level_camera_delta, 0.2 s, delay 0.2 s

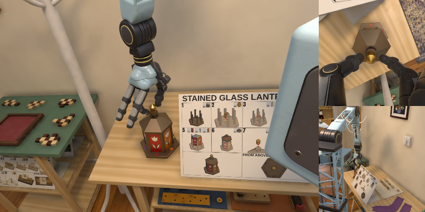R -88 464 629, 0 100 0, -71 0 -71, 35, tips 0 -30 176, 30 124 157, 0 28 178, -30 124 157. Camera 680, -8 60 80, 99 13 0

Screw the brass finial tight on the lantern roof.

R501500499499402500497t500501499i500499501m500496499r500499501
